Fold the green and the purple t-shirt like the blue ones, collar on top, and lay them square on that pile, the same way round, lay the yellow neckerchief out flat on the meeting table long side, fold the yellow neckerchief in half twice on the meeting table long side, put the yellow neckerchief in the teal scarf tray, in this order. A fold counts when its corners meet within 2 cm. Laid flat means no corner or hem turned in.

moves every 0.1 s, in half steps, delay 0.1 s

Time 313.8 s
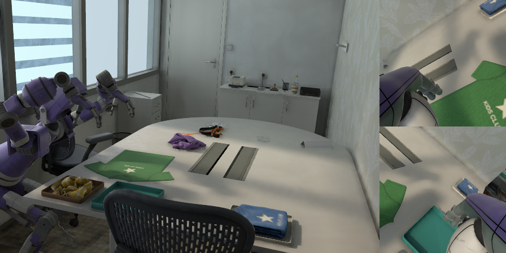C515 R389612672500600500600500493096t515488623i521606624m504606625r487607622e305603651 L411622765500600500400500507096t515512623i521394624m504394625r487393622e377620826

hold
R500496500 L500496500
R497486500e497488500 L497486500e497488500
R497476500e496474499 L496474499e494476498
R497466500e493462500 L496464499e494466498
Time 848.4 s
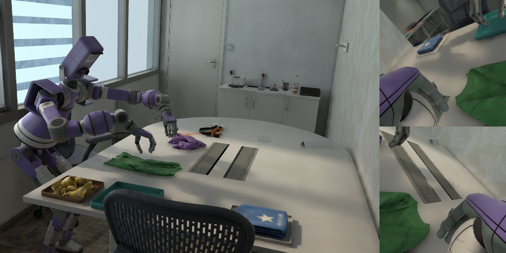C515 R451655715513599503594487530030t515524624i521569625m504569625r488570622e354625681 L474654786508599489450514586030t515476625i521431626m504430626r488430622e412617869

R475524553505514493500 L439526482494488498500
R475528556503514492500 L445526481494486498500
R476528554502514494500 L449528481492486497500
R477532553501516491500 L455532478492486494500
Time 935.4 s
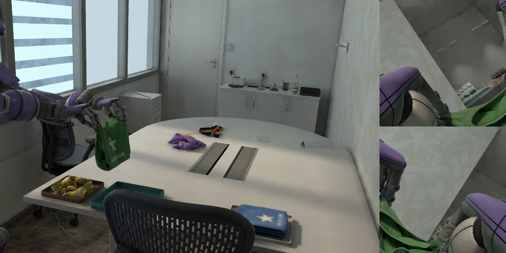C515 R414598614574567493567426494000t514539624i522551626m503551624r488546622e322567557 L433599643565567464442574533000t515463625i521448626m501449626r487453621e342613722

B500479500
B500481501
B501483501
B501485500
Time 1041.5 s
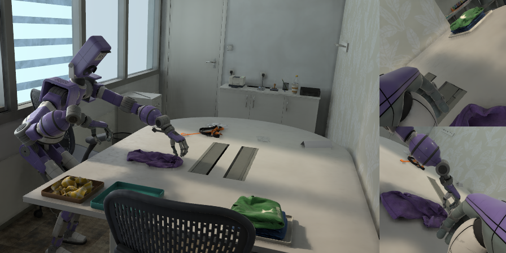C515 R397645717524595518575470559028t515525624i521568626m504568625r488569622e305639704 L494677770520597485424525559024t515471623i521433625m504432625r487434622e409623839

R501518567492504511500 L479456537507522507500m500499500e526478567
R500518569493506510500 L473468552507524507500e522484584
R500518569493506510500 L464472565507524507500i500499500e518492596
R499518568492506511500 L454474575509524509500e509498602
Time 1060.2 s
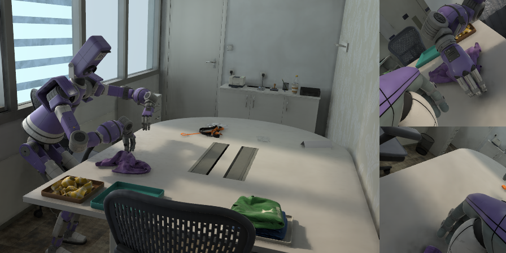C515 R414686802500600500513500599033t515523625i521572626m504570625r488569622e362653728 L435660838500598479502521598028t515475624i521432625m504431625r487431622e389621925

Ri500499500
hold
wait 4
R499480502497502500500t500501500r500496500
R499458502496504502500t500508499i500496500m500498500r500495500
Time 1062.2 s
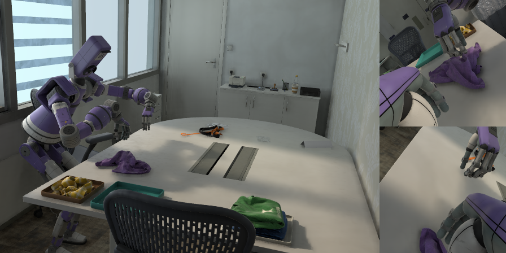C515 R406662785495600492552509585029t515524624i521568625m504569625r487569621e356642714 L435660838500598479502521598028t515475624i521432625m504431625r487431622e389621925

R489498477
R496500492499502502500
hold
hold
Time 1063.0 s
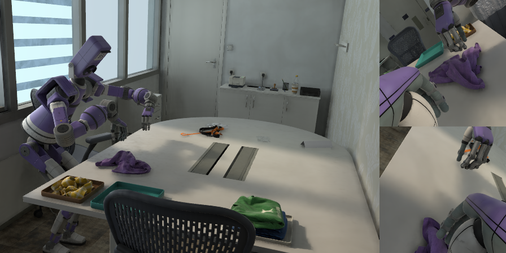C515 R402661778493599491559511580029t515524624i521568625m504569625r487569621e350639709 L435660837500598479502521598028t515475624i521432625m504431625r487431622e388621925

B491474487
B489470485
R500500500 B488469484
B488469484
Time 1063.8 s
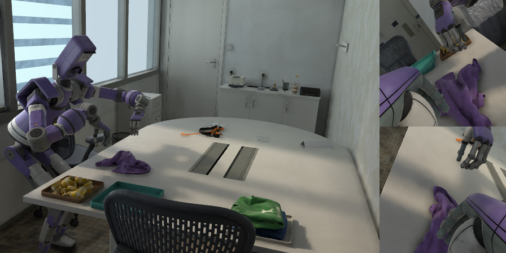C515 R384661749493599492565511575029t515524624i521568625m504569625r487569621e327639686 L422660805499598480511520597028t515475624i521432625m504431625r487431622e383621897

hold
hold
hold
hold
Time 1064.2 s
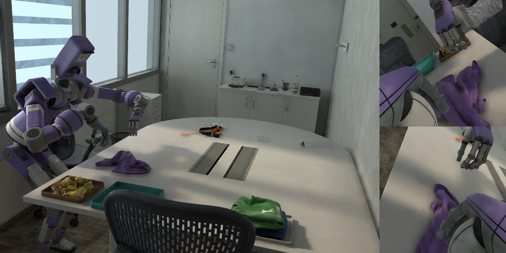C515 R383661748493599492565511575029t515524624i521568625m504569625r487569621e325639683 L421660803499598479511521597028t515475624i521432625m504431625r487431622e382621894

hold
hold
hold
R498504496500504500500 L497504500502494501500
R495508489500508500500 L493510503506486502500
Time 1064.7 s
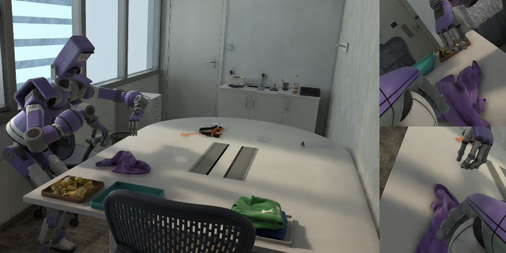C515 R383661748493599492565511575029t515524624i521568625m504569625r487569621e325639683 L421660803499598479511521597028t515475624i521432625m504431625r487431622e382621894

R492512484500510500500 L489516505509478501500
R491514481500512500500 L488518504509474501500
R489516480500514500500 L486520502510472503500
R488516479500514500500 L486520502510472503500
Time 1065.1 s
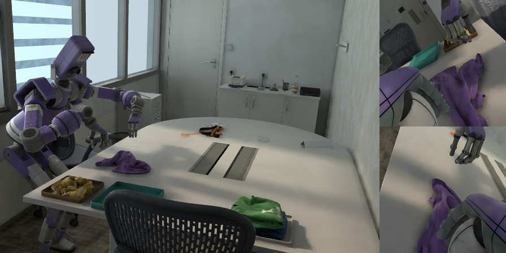C515 R381664745492599493571511570029t515524624i521568625m504569625r487569621e320639682 L419663804500599485496515599028t515475624i521432625m504431625r487431622e380620897

R489514480500514500500 L486518502509472501500
R488514482500516500500 L486520502509470504500
R488514482500516500500 L488520504509472504500
R489516480500514500500 L487522505510472503500
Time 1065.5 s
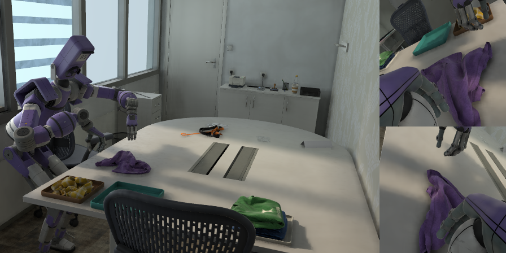C515 R379667740491599494578511561029t515524624i521568625m504569625r487569621e313638679 L416667805500600492474507596028t515475624i521432625m504431625r487431622e379619899

R491514481498514499500 L487522505510472503500
R488514482498514499500 L488520504510472503500
R492512484500512500500 L489516502508476503500
R495510487500508500500 L492512501506482502500
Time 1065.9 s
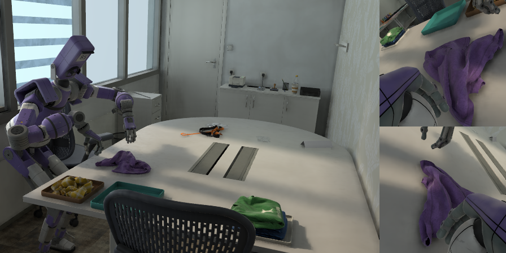C515 R377670736491599494585511552029t515524624i521568625m504569625r487569621e306635677 L413672806499600500454499589028t515475624i521432625m504431625r487431622e378620899

R497506493500504500500
hold
L500500500500500500500
hold
R502500501t500499500i500501500m500501500r500502500 L500502497t500501500i500499500m500499500r500499500
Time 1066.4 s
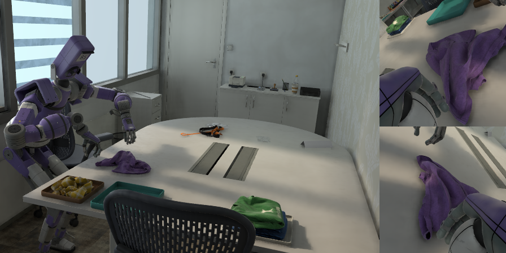C515 R376672735491599494587511549029t515524624i521568625m504569625r487569621e304634677 L412673807498600503447497585028t515475624i521432625m504431625r487431622e379621898

R507506507 L500504493500502500500
R512512514501500498500i500501500m500501500 L501508488500504500500t500501500
R520518517503500495500 L502512484498506499500
R525524520503500495500 L501518481497506498500e509504491
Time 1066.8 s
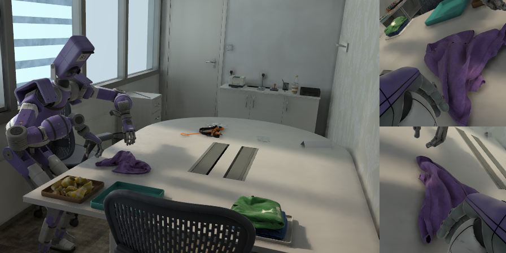C515 R378673737492600495587509549031t515524624i521570625m504570626r487571621e306637678 L412675805498600503449497586030t515475624i521431625m504430625r487430622e380622897

R523526519503498495500 L502522484497506498500
R520528517502498494500 L502522487498508499500
R514530512503500492500 L501524488498508499500
R507530507505500493500 L500528493498508499500
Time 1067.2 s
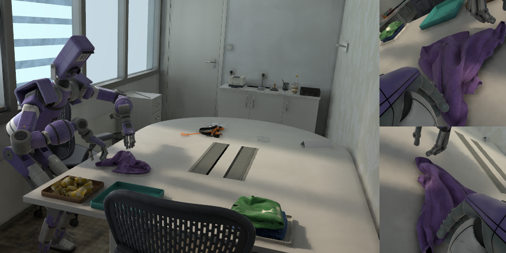C515 R383679741496600497586505550031t515524624i521570625m504570626r487571621e308643681 L413679801500600501454499589030t515476624i521431625m504430625r487430622e381624895

R502532501 L500532497
R500532500 L501532498
R500530500 L500530500
R500522500 L499522502
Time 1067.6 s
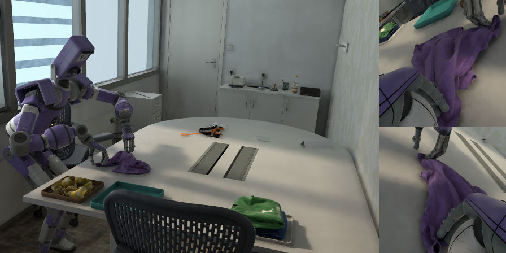C515 R383686741498600499586502550031t515524624i521570625m504570626r487571621e306645683 L413686801500600500456500590030t515476624i521431625m504430625r487430622e381627893

R500514500 L499514502
hold
hold
Rt500503500i500498500m500497500r500498500 Lt500498500i500503500m500502500r500504500
Rt500506500i500496500m500495500r500495500 Lt500496500i500505500m500504500r500506500
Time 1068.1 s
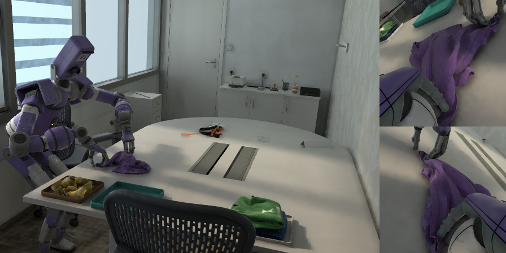C515 R384688741499600499587502550031t515524624i521569625m504569625r487571621e305646683 L412688801500600500456500590030t515476624i521431625m504431625r487430622e381628893

Rm500495500 Lt500496500i500505500r500506500
Rt500505500i500496501m500495500r500495500 Lt500496500i500505500m500504500r500506500
Rt500504500i500497501m500495500r500495500 Lt500496500i500505500m500504500r500506500
Rt500504500i500495500m500495500r500495500 Li500505500m500504500r500506500
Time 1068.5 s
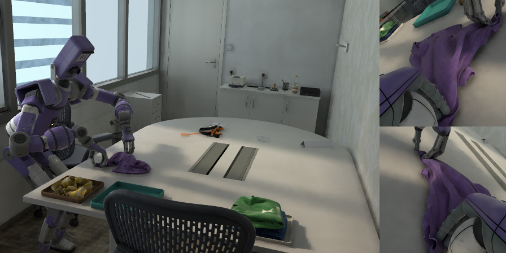C515 R384688741499600499587501550019t515530624i521565626m504563626r487565621e305646683 L412688801500600500456500590019t515471624i521437626m504436625r487438622e381628893

Rt500504500i500494500m500494500r500495500 Lt500497500i500506500m500504500r500506500
Rt500505500i500494500m500494500r500495500 Lt500496500i500506500m500504500r500506500
Rt500505500i500494500m500494500r500495500 Li500506499m500504500r500506499
Rt500505500i500494500m500494500r500495500 Lt500496500i500506499m500504500r500506499
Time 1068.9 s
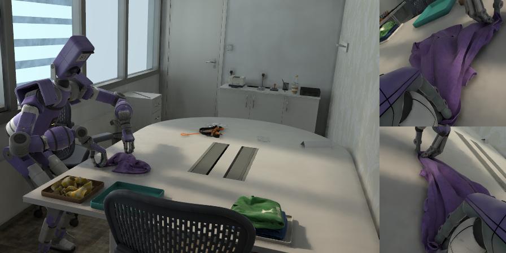C515 R384688741499600499587501550008t515535625i521559626m504557626r487559622e305646683 L412688801500600500456500590011t515467624i521442626m504440625r487445622e381628893

Rt500505500i500493500m500494500r500495500 Lt500496500i500506500m500504500r500506500
Rt500506499i500493499m500494499r500495500 Lt500496500m500504500
Rt500506500i500492498m500495499r500495500 Lt499495500i500506499m500504500
Rt500507500i500496499r500495500 Lt499495500m500504500
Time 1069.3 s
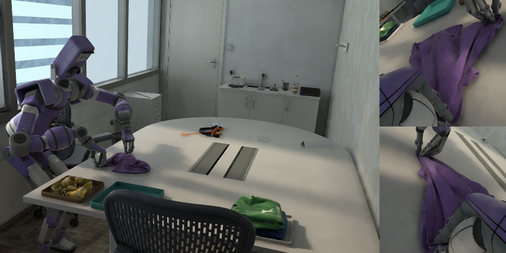C515 R384688741499600499587502550000t515539625i521553626m504548625r487552622e305646683 L412688801500600500456500590001t516463625i521448626m504445625r487453622e381628893

Rt501507498i499494498r500496500 Lt500493499m500505500
R497504500t502519492i498487495m501495497 Lt500492499m500505500
Rt504531487i497480491m501492496 Lt500496499m500506500
Rt505534485i497478490m501491495 Lt501489497i499506498m500503498
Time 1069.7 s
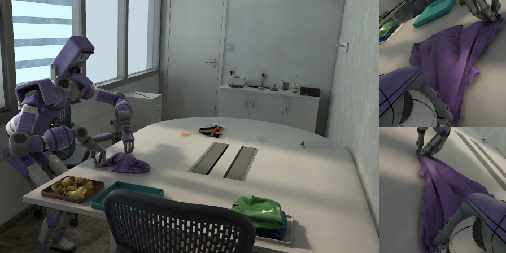C515 R384688741499600499587502550000t514540626i521552626m504547625r487547622e305646683 L412688801500600500456500590000t515462626i522450626m504448626r487453622e381628893

Lt502478492i498512495m500506496
Lt503468486i497517492m501508495
R501496498 L502496501t504468485i497516492m501510495
R506488499 L504486501
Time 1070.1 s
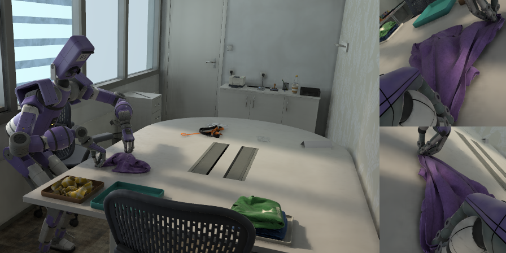C515 R384688741499600499587502550000t514543625i523551626m504546625r487547622e305646683 L412688801500600500456500590000t515458625i521454624m504448626r487453622e381628893

R510476497 L506474499498498499500
R511466498501502498500 L506466499498496499500t504471486
R511460498 L506462499500496500500
R511462498 L507464497
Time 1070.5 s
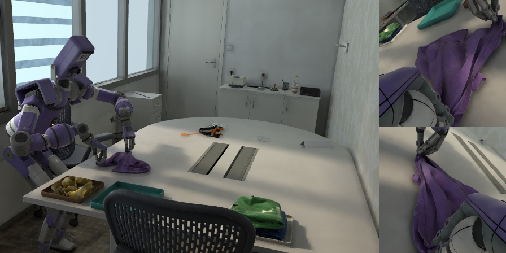C515 R385683741499600499587501550000t514543625i523551626m504546625r487547622e307645683 L413683801501600500455501589000t514457624i522453624m504448627r487453622e381626894

R513466499 L507468497500498500500
R511474498501502498500 L506474499
R506484499 L503484500
hold
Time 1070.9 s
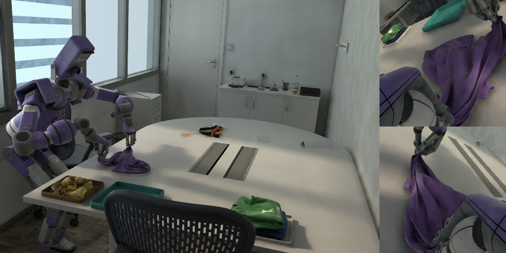C515 R388676740500600500587500549000t514543625i523551626m504546625r487547622e311644682 L415676800501600500453500588000t512453623i522454624m504449626r487453622e382624894

R500498500
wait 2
Lt503504501i499496501m500501499r500496500
hold
Lt504493497i499503498m501504497
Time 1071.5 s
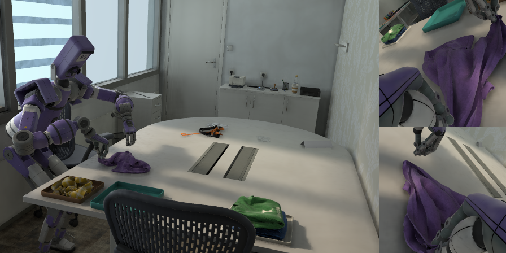C515 R388675740500600500587500549000t514543625i523551626m504546625r487547622e311644682 L415676800500600500453500589000t512453623i522454624m504449626r487453622e382624894

Lt505480492i498511495m501507496
Lt506475488i498514493m501509495
Lt506475488i499515493
Lt506480491i498512495
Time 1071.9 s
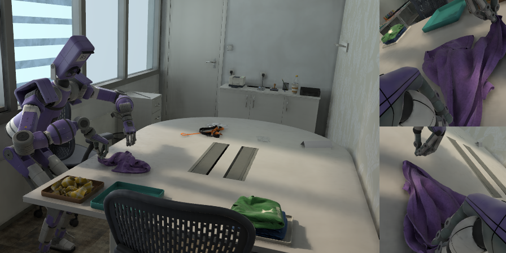C515 R388675740500600500587500549000t514543625i523551626m504546625r487547622e311644682 L415676800500600500453500589000t512452623i521451625m504448626r487449622e382624894

Lm501509495
Lt507484493i501510496m501509495
Lt508486495i503508497m501509496
hold
